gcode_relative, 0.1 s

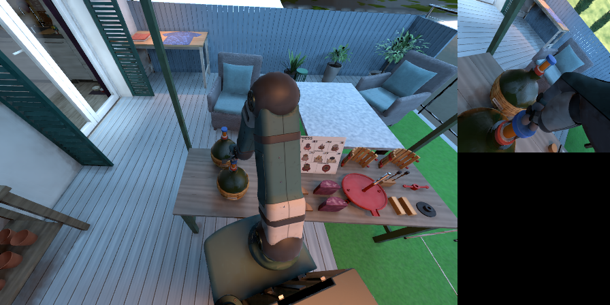R 508 -29 1079, 1 0 -100, 99 -11 1, 0, tips 14 55 120, 21 42 121, 5 41 119. Base. Head -17 52. Camera 10 151 1804, 59 -18 -78, -29 -96 0

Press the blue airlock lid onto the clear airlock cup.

G91 G1 X0.1 Y-0.1 Z2.1
